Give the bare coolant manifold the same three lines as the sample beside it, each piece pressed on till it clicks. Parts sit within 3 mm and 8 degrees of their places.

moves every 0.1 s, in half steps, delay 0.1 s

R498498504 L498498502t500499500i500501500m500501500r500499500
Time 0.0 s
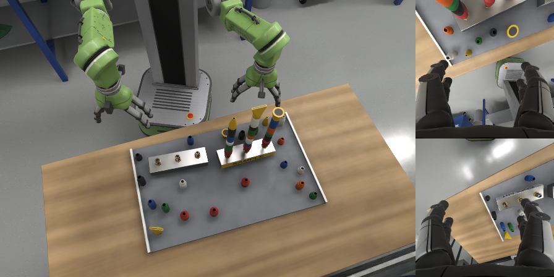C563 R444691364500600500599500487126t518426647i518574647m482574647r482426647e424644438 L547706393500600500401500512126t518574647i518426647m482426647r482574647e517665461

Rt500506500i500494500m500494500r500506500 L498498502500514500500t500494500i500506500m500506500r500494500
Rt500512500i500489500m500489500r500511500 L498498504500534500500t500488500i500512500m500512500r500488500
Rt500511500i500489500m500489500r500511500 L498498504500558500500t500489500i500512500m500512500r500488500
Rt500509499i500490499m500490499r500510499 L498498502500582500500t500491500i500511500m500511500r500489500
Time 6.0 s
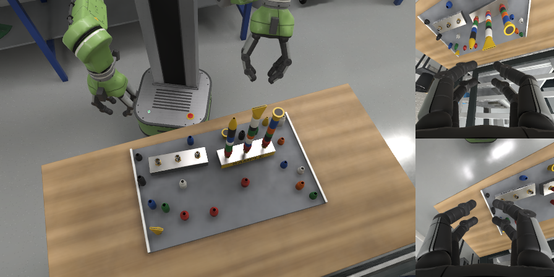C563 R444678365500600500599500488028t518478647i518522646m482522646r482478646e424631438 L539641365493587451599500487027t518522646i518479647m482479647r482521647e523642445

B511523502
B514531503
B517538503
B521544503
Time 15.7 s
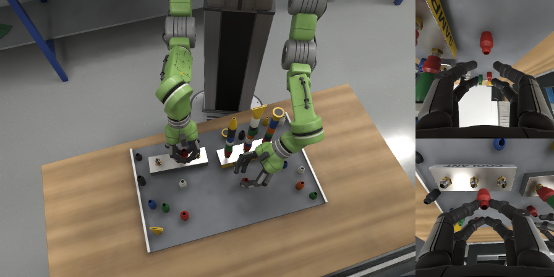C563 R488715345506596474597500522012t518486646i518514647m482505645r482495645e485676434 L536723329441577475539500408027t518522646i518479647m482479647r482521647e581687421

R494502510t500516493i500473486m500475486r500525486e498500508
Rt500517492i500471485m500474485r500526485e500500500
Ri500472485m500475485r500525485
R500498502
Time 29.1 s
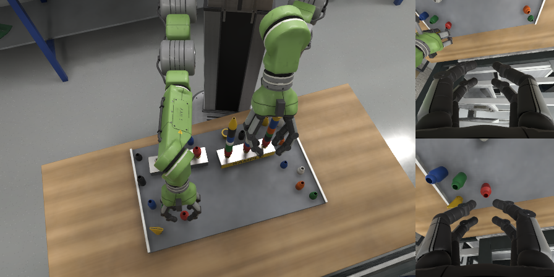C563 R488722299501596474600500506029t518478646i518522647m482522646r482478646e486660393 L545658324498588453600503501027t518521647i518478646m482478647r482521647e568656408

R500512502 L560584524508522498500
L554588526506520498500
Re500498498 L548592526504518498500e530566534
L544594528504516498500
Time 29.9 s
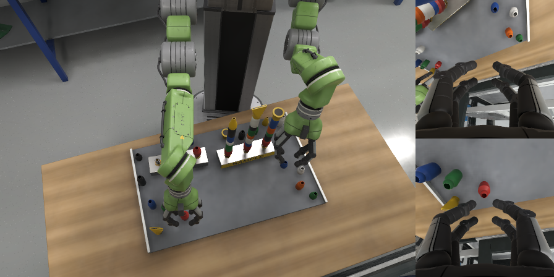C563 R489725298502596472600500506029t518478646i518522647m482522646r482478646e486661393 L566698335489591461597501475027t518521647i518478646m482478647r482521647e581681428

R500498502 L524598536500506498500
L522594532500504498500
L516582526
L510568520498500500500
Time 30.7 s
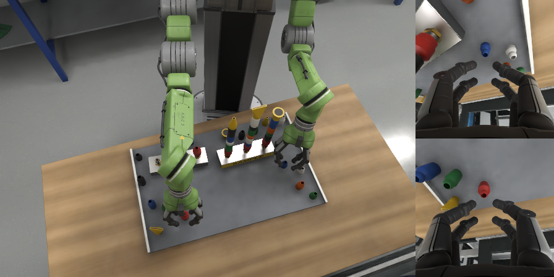C563 R489725298502596472600500506029t518478646i518522647m482522646r482478646e486660393 L573728344488591461596500471027t518521647i518478646m482478647r482521647e583691443

hold
hold
R500510504500502500500e500492496 L500500502e500488500
R500524504 Le500488502
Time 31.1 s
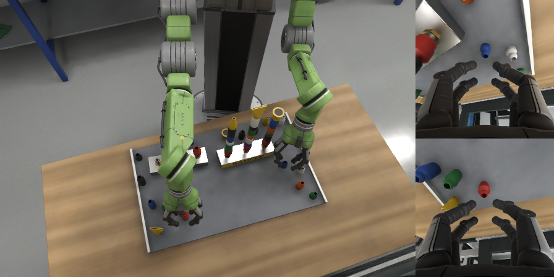C563 R489726298501596473600500505029t518478646i518522647m482522646r482478646e487660393 L573728344488591461596500471027t518521647i518478646m482478647r482521647e583690443

R498532504
R498536504t500502500i500497500m500498500r500502500
R498528502t500505500i500495500m500495500r500505500
R500520502i500495500
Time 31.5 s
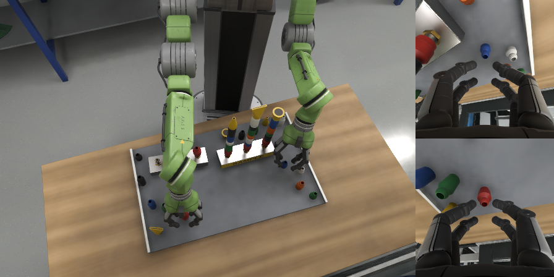C563 R489732299501596473600500505026t518479646i518521647m482521646r482479646e486661392 L573728344488591461596500471027t518521647i518478646m482478647r482521647e583690444

Rt500505500i500495500m500495500r500505500
R500500504t500505500i500495500m500495500r500505500
Rt500499500i500500499m500495500r500505500
Rm500495500r500505500
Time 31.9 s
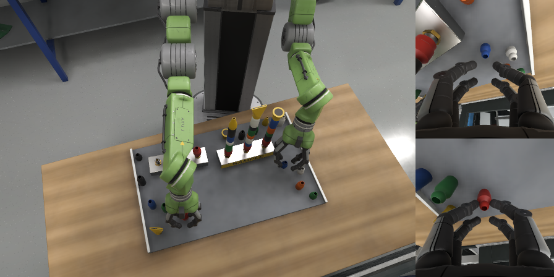C563 R489734299501596473600500505019t518483647i518517647m482514647r482486647e486661392 L573728344488591461596500471027t518521647i518478646m482478647r482521647e583690444

Ri500500499m500495500r500505500
Rm500495500r500505500
Ri500501501m500495500r500505500
Rm500495500r500505500
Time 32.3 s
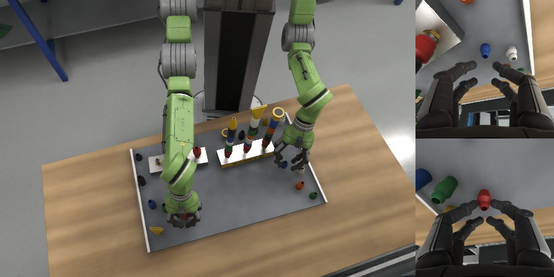C563 R489734299501596473600500505021t518481647i518518646m482509647r482491647e486661392 L573728344488591461596500471027t518521647i518478646m482478647r482521647e583690444

Rt500501500i500499500m500499500r500501500
Rt500506498i500491497m500493496r500507496
R500498502t500507498i500490497m500492496r500508496
R500490502
R500480504i500494498
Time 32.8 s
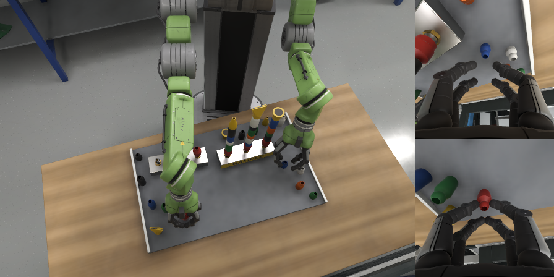C563 R489734299501596473600500505016t518484646i518515646m482506646r482494646e486661392 L573728344488591461596500471027t518521647i518478646m482478647r482521647e583690444

R498468512500502500500t500505499i500494498m500492497r500508497
R496458526502502500500t500506498i500492497m500491496r500509496
R490450548504502500500t500507498i500491497m500489496r500511496
R484450568506504500500t500508497i500489496m500488495r500512495
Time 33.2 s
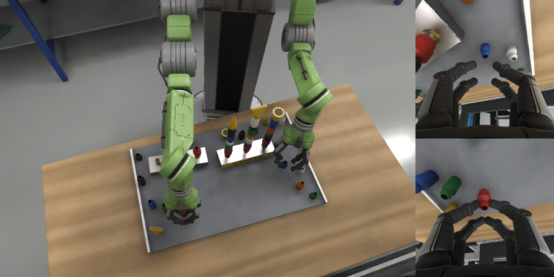C563 R488727302501596473600500504014t518485646i518515646m482506646r482494646e486664398 L573728344488591461596500471027t518521647i518478646m482478647r482521647e583690444

R474458580506504500500i500487495m500486494r500514494
R469466584506502500500t500509496i500485494m500485492r500515492
R461474586506498500500t500510496i500484494m500484492r500516492
R457480584t500511496i500482493m500482491r500518491
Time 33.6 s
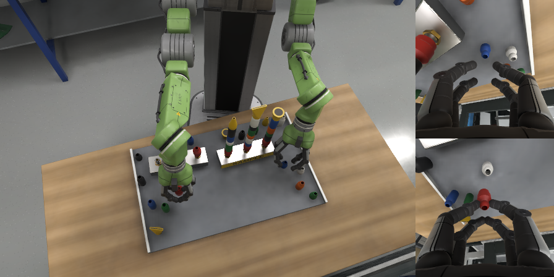C563 R483718319501597476600500502013t518486646i518515646m482505646r482495646e484669413 L573728344488591461596500471027t518521647i518478646m482478647r482521647e583690444

R457486582500498500500i500481491m500481490r500519490
R456490578498498500500t501512495i500479491m500480490r500520490
R462494566496498500500t501513495i500478490m500479489r500521489 L500498502
R470496552496498500500t500514494i500477489m500478488r500522488e496508548
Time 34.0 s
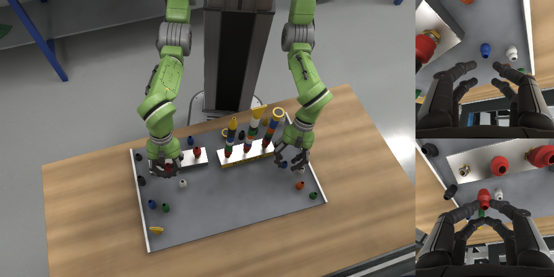C563 R474716334501597475600500504013t518486646i518515646m482505646r482495646e482673425 L572728344488591461596500471027t518521647i518478646m482478647r482521647e583690443

R480500534t500515493i500476488m500476486r500524486e498502532
R490504520498500502500t500516493i500474487m500475486r500525486e500502518
R496504510t500517492i500473486m500474484r500526484e500504508
R500500504500500500500i500472485m500473484r500527484e500500500
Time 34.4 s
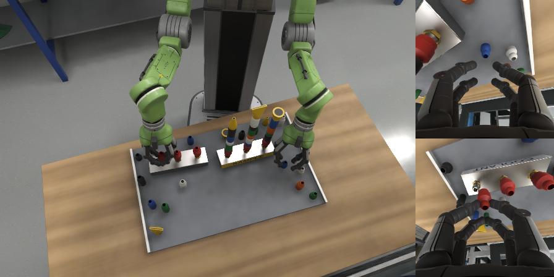C563 R470716342501596472600500504012t519487646i518515647m482505646r482495646e481674433 L572728344488591461596500471027t518521647i518478646m482478647r482521647e583689443

R500498502e500498496
Re500498496
hold
hold
R486502502500500496500
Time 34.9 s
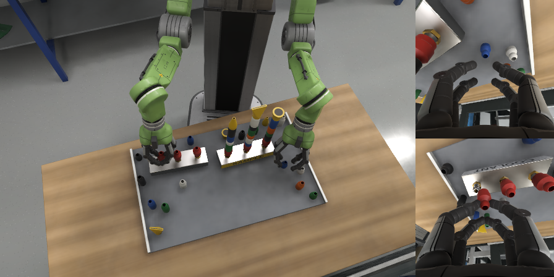C563 R470716342501596472600500504012t518487646i518515647m482505646r482495646e481674434 L572728344488591461596500471027t518521647i518478646m482478647r482521647e583689444

R474506500500500490500
R474508500500500490500
R480508500500500494500
R490510502
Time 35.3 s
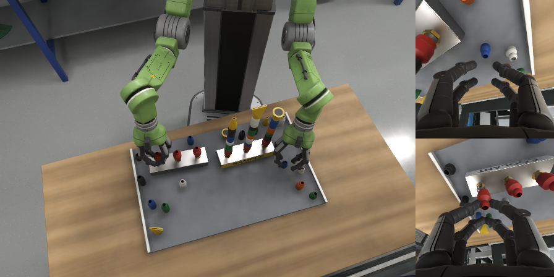C563 R465717342507596473600494505012t518487646i518515647m482505646r482495646e479674432 L572728344488591461596500471027t518521647i518478646m482478647r482521647e583689443

R498510502
R502514502
R500520504500500500500t500518492i501468483m500471482r500529482
R500522504t500521489i501463478m500466477r500534477
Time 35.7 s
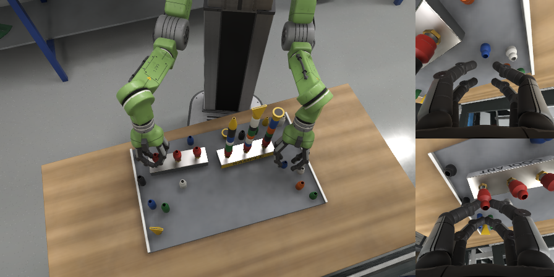C563 R465720342507596472600494505012t518488645i518515647m482505646r482495646e479675433 L573728344488591461596500471027t518521647i518478646m482478647r482521647e583689444

R498524504t500525486i501459472m500462471r500538471
R498528504t500527484i501456468m500459467r500541467
R498530506t500529483i500456469
Rt500529482i500455468m500458465r500542465
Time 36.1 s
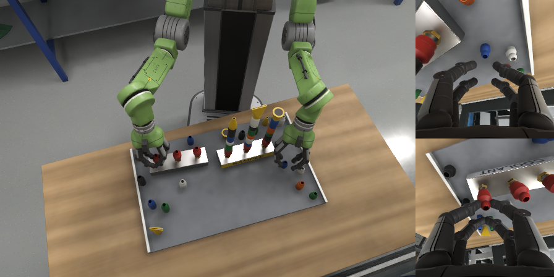C563 R465721342507596472600494505012t518488645i518516647m482505646r482495646e479676433 L573728344488591461596500471027t518521647i518478646m482478647r482521647e583689443

Rt500530481i500454466m500457464r500543464
Ri500453466m500457463r500543463
Rt500531480i500452464m500456462r500544462
R500520504 L498500500
R500510504t500523487i500462476m500467475r500533475 L498510500e500508500
R500500502t500505498i500485493m500493494r500506494 L498524498e500510500
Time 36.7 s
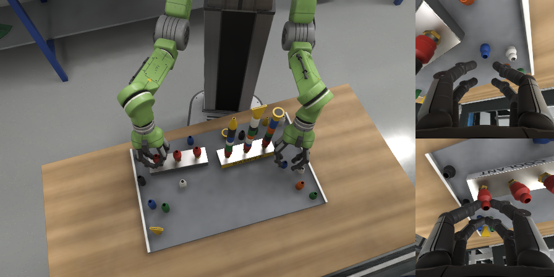C563 R465721342507596472600494505012t518488645i518516647m482505646r482496646e479676433 L573728344488591461596500471027t518521647i518478646m482478647r482521647e583689443

R500496500t500492501i500504499m500515500r500485500 L498532498e500508500
Rt500489502i500507500m500517501r500483501e500490502 L500534500500502500500t500497500i500502500m500503500r500497500e500506502
Rt500488502i500508500 L500530504t500495500i500505500m500505500r500495500
Rt500494501 L502518504t500495500m500505500r500495500
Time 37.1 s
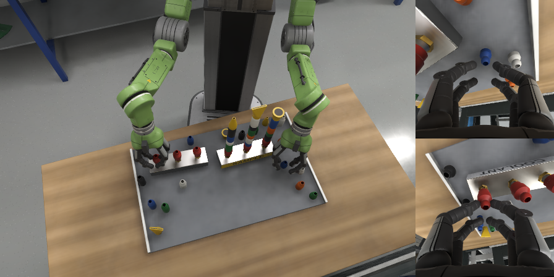C563 R465721342507596473600493504024t518480646i518520646m482517646r482483646e479675433 L572736343488591462595500470025t518520647i518479646m482480647r482520647e583691444

Rt500499501i500502501 L500510504t500495500i500505500m500505500r500495500
Rt500502500i500499500 Lt501495500i500505500m500505500r500495500
R500500502 Lt501500500i500505500m500506500r500495500
Li500499500m500506500r500494500
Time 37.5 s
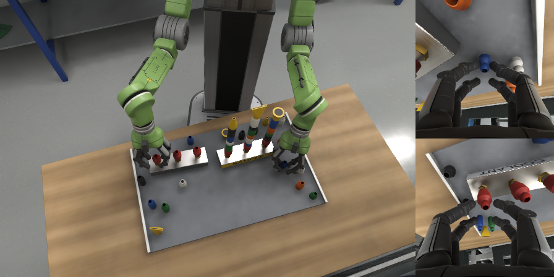C563 R465721342507596473600494504029t518477647i518523647m482522646r482478646e479675433 L572737344488591461595500470015t518515647i518483647m482486647r482514647e583691444

Lm500506500r500494500
Lm500506500r500494500
Lm500506500r500494500
Lt500493498i500510497m500508496r500492496
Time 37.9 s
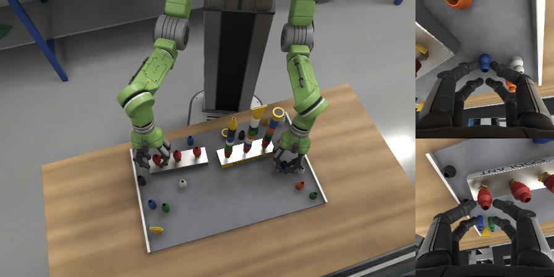C563 R465721342507596473600494504028t518478647i518522646m482522646r482478646e479675433 L572738344488591461595500470018t519516647i518482647m482492647r482508647e583691444

hold
Lt500493498i500510497m500508496r500492496
R500496502 L500498502
R500484502 L502490502
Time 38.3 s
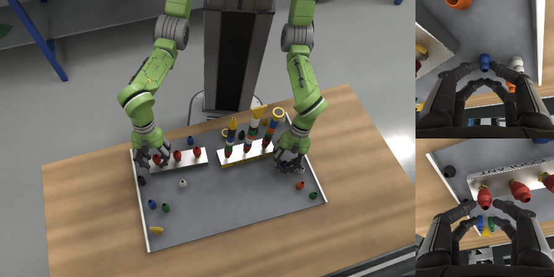C563 R465721342507596473600494504028t518478647i518522646m482522646r482478646e479675433 L572737344488591461595500470013t519514647i518485646m482494646r482506646e583691444

R500468504 L500480500
R494460510 L500460498t500493497i500509497m500508496r500492496
R484460518498500500500 L498440498500502500500t500492496i500511496m500510495r500490495
R464464534498498502500 L494420492502506500500t500491497i500512496m500511495r500489495
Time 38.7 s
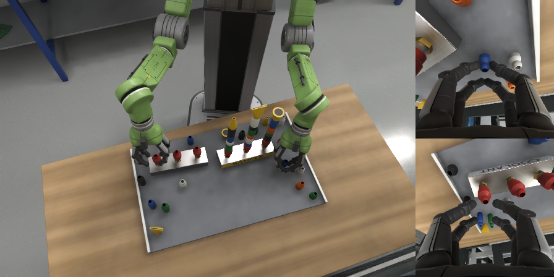C563 R464715343507596472600494505028t518478647i518522646m482522646r482478646e478673434 L572731343488591461595500470013t519514646i518485646m482494646r482506646e583690443

R446470548498498504500 L488406486502508498500t500491496i500514495m500512494r500488494
R434480554500498504500 L482398482502510498500t500490496i500515494m500513493r500487493
R426490556502498504500 L478400480504512500500t500489496i500516494m500515493r500485493
R426500554502500504500 L474402478506510500500t500488495i500517493m500516492r500484492
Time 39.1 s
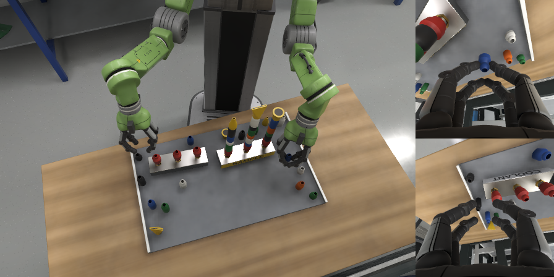C563 R452709353505596471600496506028t518478647i518522646m482522646r482478646e477672440 L569712340486592463593500464012t519513646i518485646m482495646r482506646e582683433

R432508550502502506500 L468402478506510498500i500519492m500517491r500483491
R446512540502504506500 L460404480504508498500t500487494i500520491m500518490r500482490
R460516532502506504500 L452408482504506498500t500486494i500521491m500519490r500481490
R478516520 L442414486506504498500t500485493i500522490m500520489r500480489
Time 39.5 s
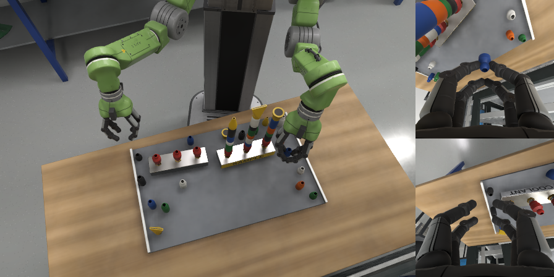C563 R438711363502596472600499504028t518478647i518522646m482522646r482478646e476673444 L561691336485593467591500458011t519513646i518486646m482495646r482505646e579671420

R492514510 L432422490506500498500t500484492i500523489m500522488r500478488
R498508504 L422434496504496498500t500483492i500524488m500523487r500477487
L414448503504494500500t500482491i500525487m500524486r500476486
L406466511502492500500i500527486m500525485r500475485
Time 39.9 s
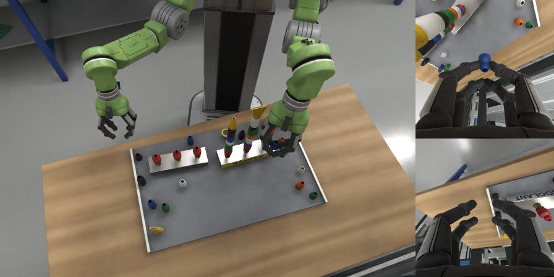C563 R436714364501596472600500503028t518478647i518522646m482522646r482478646e476673445 L546676334487595471591499459011t519513646i518486646m482495646r482505645e571658413

L402484515500492500500
L400502519500492502500
L402516521500494502500
L406530521498496502500t500480490i500530484m500527483r500472483
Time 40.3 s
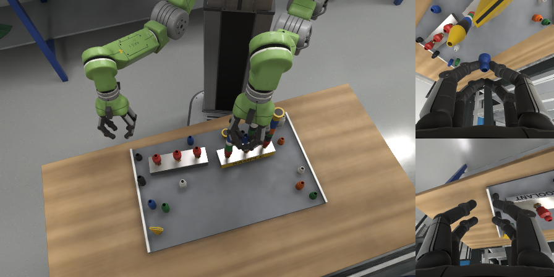C563 R436714364501596472600500503028t518478647i518522646m482522646r482478646e476673445 L527673336489595471593500464011t519513646i518486646m482495645r482505645e564655412

L410540521496498502500t500478489i500532482m500530481r500470481
L414550521494502504500t500477488i500533481m500531480r500469480
L418558521494506504500t500476487i500534480m500532478r500468478
L424564518492508504500i500535479m500533478
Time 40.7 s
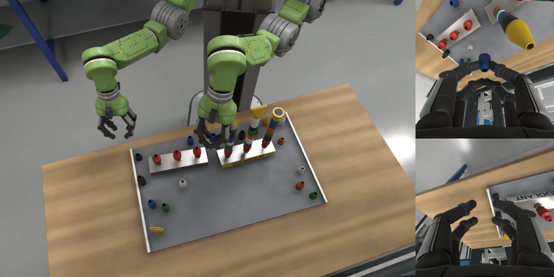C563 R436714364501596472600500503028t518478647i518522646m482522646r482478646e476673445 L507682340489594469594500466010t519512646i518486646m482495645r482505645e555659414

L430568514492508504500t500475486i500536478m500534476r500467477
L438572512492510504500i500537477r500466476
L448574510494512504500t500474485i500538476m500535474r500465474
L462568506494512504500i500539474m500536473r500464473
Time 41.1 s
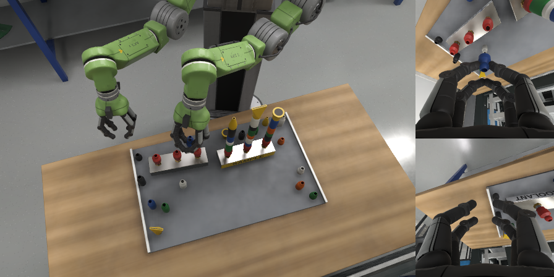C563 R436714364501596472600500503028t518478647i518522646m482522646r482478646e476673445 L489698344485593465591499459010t519512646i518486646m482495645r482505645e549667417

L476556504494510504500t500473484i500540473m500537472r500463472
L490542504
L500526502t500472483i500542471m500539470r500462470
L504510502t500471482i500543470m500539469r500461469
